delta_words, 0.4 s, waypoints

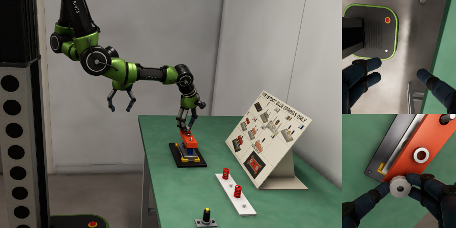R 97 455 1263, -5 100 -4, -67 -6 -74, 21, tips 0 -20 145, 12 18 146, -12 19 147. L -202 419 1361, -5 100 -1, 99 5 16, 49, tips 0 34 145, 12 -33 147, -12 -33 147. Base. Camera 1366, 2 30 95, 100 -7 0

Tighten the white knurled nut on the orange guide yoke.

R right 1 away 1 cw 12 tipright 1 open 11t500494500i500506500m500507500 L right 0 tipaway 0t500500500i500500500m500500500 B499501500
